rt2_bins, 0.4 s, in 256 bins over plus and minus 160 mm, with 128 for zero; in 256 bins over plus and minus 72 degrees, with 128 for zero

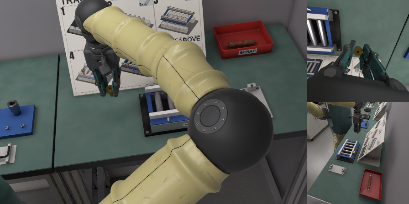R 544 128 964, 0 0 -100, -72 70 0, 22. Camera 219 -543 1700, 38 55 -74, 77 -63 -7

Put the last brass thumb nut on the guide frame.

0 138 105 131 128 128 154 225
